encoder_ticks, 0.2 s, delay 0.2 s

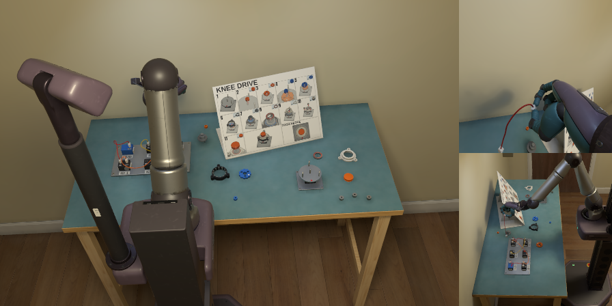R joints 1 28 16 110 61 -34 -26, 645 51 279, 48 10 -87, 76 -55 36, 1, tips 17 35 106, 21 56 107, 6 45 63, -10 43 56, -22 41 51. Torso joints 794. Base. Camera -791 -227 1429, 69 4 -72, -1 -100 -7
2065,2367,2228,3295,2743,1665,1752,1,17,35,106,21,56,107,6,45,63,-10,43,56,-22,41,51,794,0,0,2048

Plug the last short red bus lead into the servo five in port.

1986,2521,2256,3089,2932,1617,1726,1,20,46,100,21,45,100,6,45,63,-10,43,56,-21,42,52,794,0,0,2048
